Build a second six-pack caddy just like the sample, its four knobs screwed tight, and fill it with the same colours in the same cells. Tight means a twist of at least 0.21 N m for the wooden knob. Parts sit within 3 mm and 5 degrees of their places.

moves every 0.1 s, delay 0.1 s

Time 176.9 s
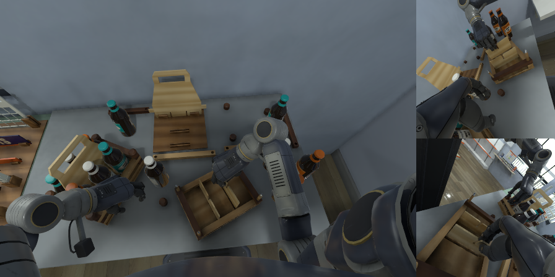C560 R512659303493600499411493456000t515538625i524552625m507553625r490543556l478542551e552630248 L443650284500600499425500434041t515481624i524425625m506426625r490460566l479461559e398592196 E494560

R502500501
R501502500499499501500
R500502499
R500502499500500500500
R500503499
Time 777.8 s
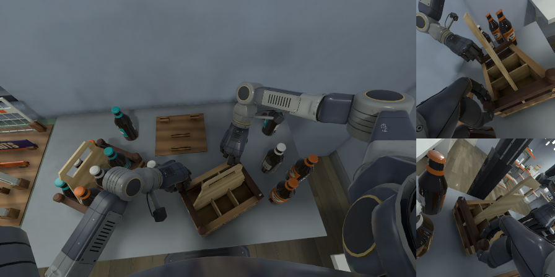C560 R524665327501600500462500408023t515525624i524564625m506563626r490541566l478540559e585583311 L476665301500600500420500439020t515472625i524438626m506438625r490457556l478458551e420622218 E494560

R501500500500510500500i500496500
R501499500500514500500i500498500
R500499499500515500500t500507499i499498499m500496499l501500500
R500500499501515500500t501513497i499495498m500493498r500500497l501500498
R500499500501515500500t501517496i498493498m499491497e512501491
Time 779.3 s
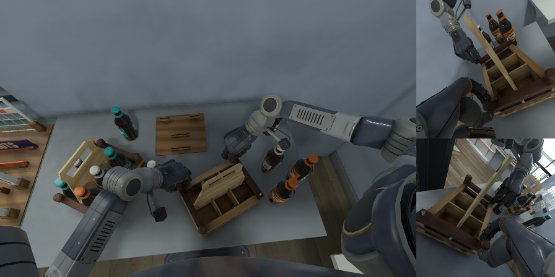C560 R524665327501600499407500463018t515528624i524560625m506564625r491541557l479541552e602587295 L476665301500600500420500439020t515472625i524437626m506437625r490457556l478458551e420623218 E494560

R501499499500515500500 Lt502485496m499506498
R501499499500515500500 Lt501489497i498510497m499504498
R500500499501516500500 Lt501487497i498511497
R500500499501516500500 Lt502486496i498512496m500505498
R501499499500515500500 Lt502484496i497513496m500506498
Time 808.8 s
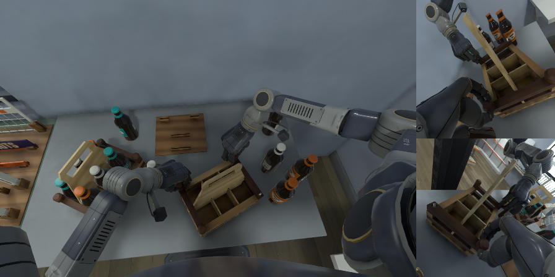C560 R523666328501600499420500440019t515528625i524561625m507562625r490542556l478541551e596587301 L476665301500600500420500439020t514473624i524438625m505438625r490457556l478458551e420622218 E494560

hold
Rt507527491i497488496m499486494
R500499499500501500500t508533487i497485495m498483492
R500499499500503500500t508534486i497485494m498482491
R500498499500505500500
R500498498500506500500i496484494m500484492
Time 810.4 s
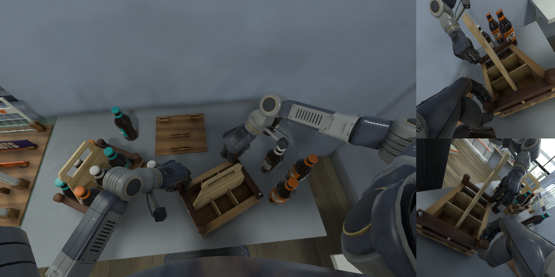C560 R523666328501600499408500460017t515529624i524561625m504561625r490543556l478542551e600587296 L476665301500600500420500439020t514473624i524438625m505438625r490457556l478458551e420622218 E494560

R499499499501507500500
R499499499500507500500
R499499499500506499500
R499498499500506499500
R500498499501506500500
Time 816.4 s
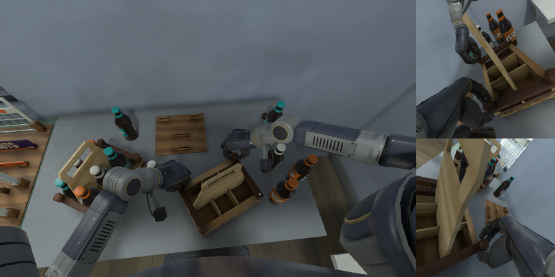C560 R523665328500600499405500530025t514524625i527563625m505565625r490543556l478542551e610585286 L476665301500600500420500439020t515473625i524438625m506438625r490457556l478458551e420622218 E494560

Rt501496500i498508500r500498506l500499503 Lt502485496i498509497m500504499
Rt501499500i497503500r500497504l501499505 Lt502487497i498508498m500503499
Rt500501500r500500504l500499504
hold
Rr500501503l500499502
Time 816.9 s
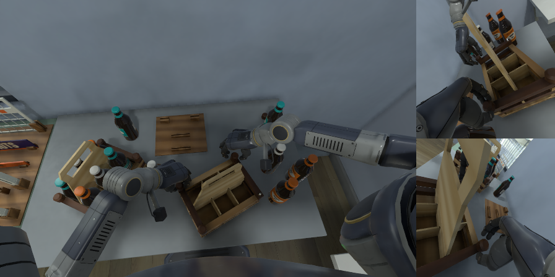C560 R523665328500600499405500530037t515520624i524572625m506572625r490540564l478539558e610585286 L476665301500600500420500439020t515473625i524438626m506438625r490457556l478458551e420622218 E494560

Rr500500502
hold
hold
R500489498
R501479499
R502476503e504485504
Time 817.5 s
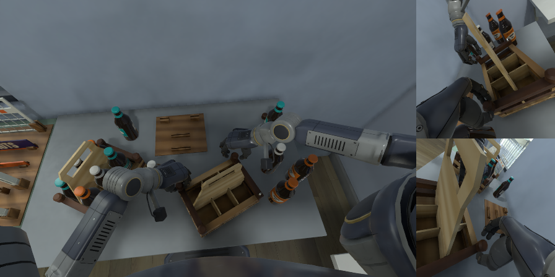C560 R523661328500600499405500530036t515521624i524572625m506572625r490540566l478539559e611582286 L476665301500600500420500439020t515473625i524438626m506438625r490457556l478458551e420622218 E494560

R502479507
R502480512
R503481517501501500500
R504482523501502500500
R505482527500503499500
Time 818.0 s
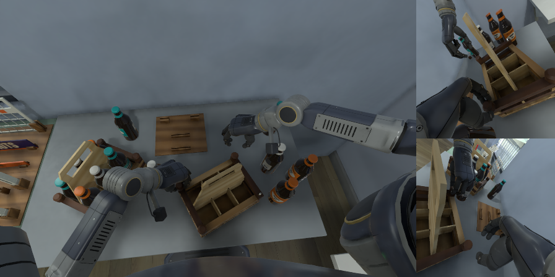C560 R524651335500600500405500531036t515521624i524572625m506572625r490540566l478539559e611577288 L476665301500600500420500439020t515473625i524438626m506438625r490457556l478458551e420622218 E494560

R507484531500503500500e495492511
R509487532501503500500
R513491534
R515494535500502500500
R515496536500503500500
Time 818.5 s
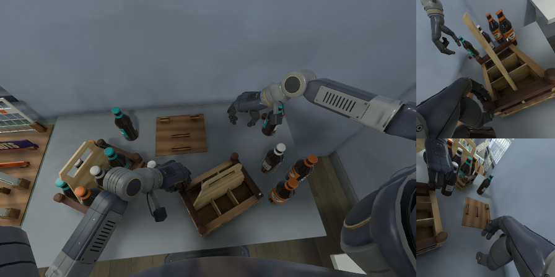C560 R531645355500600499407501536036t515521624i524572625m506572625r490540566l478539559e608576294 L476666301500600500420500439020t515473625i524438626m506438625r490457556l478458551e420622218 E494560

R515497537501503500500e490501513
R515496536501503500500e489499515
R516495535500503500500e488500514
R518497532500503500500e487501513
R519498529501503500500
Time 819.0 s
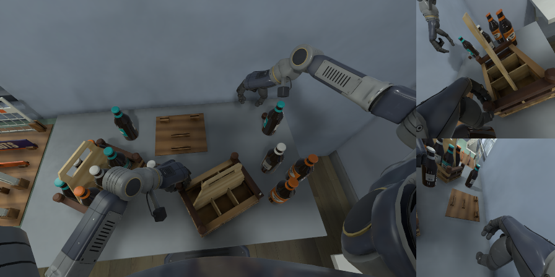C560 R539642373500600499409500540036t515521624i524572625m506572625r490540566l478539559e603576300 L476665301500600500420500439020t515473625i524438626m506438625r490457556l478458551e420623218 E494560

R521499524
R524499518500502499500
R526501514
R528502511501501500500
R527502509501501500500
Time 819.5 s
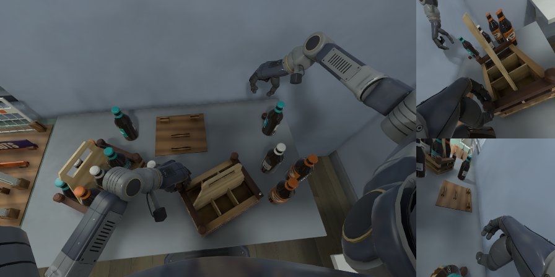C560 R552643384500600499410500544036t515521624i524572625m506572625r490540566l478539559e598577304 L476665301500600500420500439020t515473625i524438626m506438625r490457556l478458551e420622218 E494560

R526501508e497498504
R524501507500501500500e495496506
R522501507500502500500
R513500503
hold
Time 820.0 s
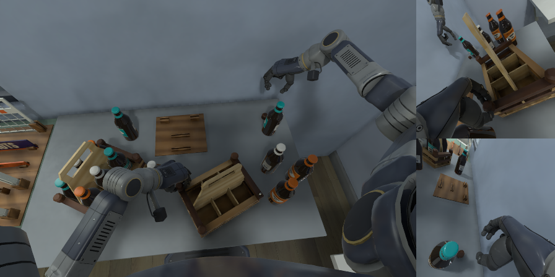C560 R565645389500600500411500546036t515521624i524572625m506572625r490540566l478539559e597577305 L476665301500600500420500439020t515473625i524438626m506438625r490457556l478458551e420622218 E494560

hold
R499499499
hold
R500500499 L500498499
R500502499e499503501 Le502505501
R499505498e499507501 Le502509502
R499508498e499510501 Li498508497e503513502
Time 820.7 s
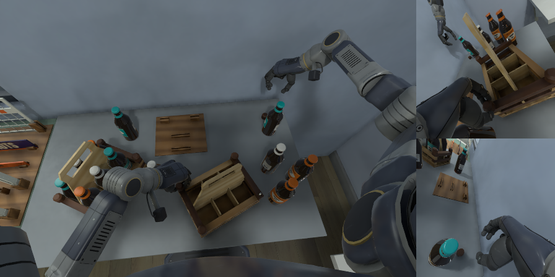C560 R565644389500600500411500546036t515521624i524572625m506572625r490540566l478539559e596578305 L476664301500600500420500439020t515473625i524438626m506438625r490457556l478458551e420623218 E494560

R500511499e499512501 Le504515503
R500514499e498515501 L500497499t502485496i498509497e505518503
R499516499e499517501 Lt502487496e506521504
R499518498e499519501 Lt502485496e507524505
R499518498e499520501 Lt502484495i498511496m500505498e509525506
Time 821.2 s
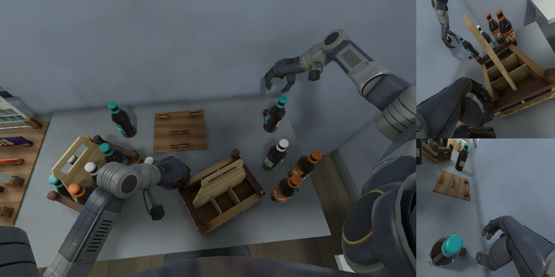C560 R565644389500600500411500546036t515521624i524572625m506572625r490540566l478539559e596577305 L476657301500600500420500439020t514472625i524438626m506437625r490457556l478458551e422623219 E494560

R500519499e498520501 Lt502485497i499510497m500504499e510525507
R500519499e498520502 Lt502486497i499509497m500503499e510525508
R499519498e498520501 Lt502487497e512526509
R499518498e499520501 L500499499t502485496i498510497m500504498e514526510
R500516499e499518501 Lt503484495m500505498e514525510
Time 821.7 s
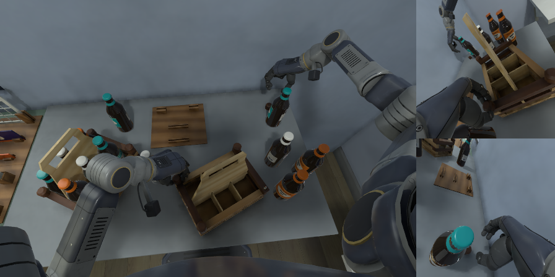C560 R565645389500600500411500546036t515521624i524572625m506572625r490540566l478539559e596577305 L476646301500600500420500439020t514472625i524438626m506437625r490457556l478458551e426626222 E494560

R500513499e499515501 L500499498t502487497i498509497m500503499e513521510
R500511499e499512501 Le512517509
R499509498e498510501 Le510513508
R499505498e498507501
R499502498e498503501
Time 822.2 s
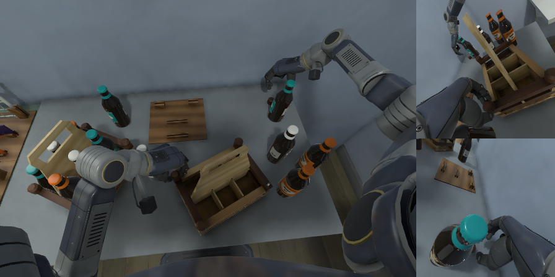C560 R565644389500600500411500546036t515521624i524572625m506572625r490540566l478539559e596577305 L476638300500600500420500439020t515473625i524438626m506437625r490457556l478458551e431628226 E494560

R500500499e498501502
hold
hold
hold
hold
R499501498
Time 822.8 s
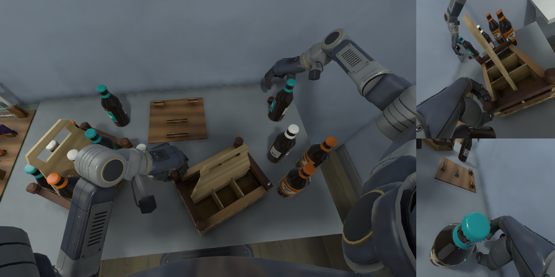C560 R565644389500600500411500546036t515521624i524572625m506572625r490540566l478539559e596577305 L476637301500600500420500439020t515473625i524438626m506437625r490457556l478458551e432628226 E494560

R499504498500499500500
R499505499
R498504499500499500500
R499504499
R499504498501499500500
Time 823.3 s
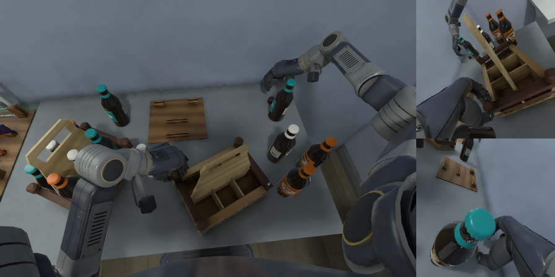C560 R565647389500600500410500544036t515521624i524572625m506572625r490540566l478539559e595578306 L476637301500600500420500439020t515473625i524438626m506437625r490457556l478458551e432628226 E494560

R499504498501498500500
R499505499
R499505499500499500500
R499505499500499500500
R499505499500499499500
